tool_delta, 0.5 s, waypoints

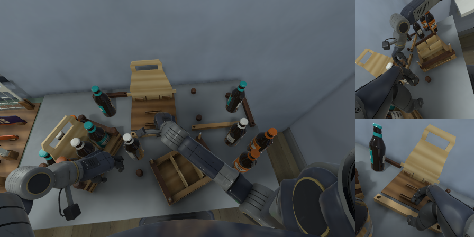R -86 677 336, -27 96 5, -9 -7 99, 36, tips 15 22 124, 24 72 125, 6 73 125, -10 40 66, -21 39 60. L -223 603 130, 0 100 -1, -75 0 -66, 41, tips 15 -19 124, 24 -75 125, 6 -74 125, -10 -40 66, -21 -39 59. Base. Head -6 60. Camera 735, 0 87 50, 100 0 0

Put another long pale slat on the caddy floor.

R491499539500500501501t500500500i500500499m500500500r500500500l500500499 L500500500500500500501t500500500i500499500m500500500r500500500l500500500 B500500500 E500500
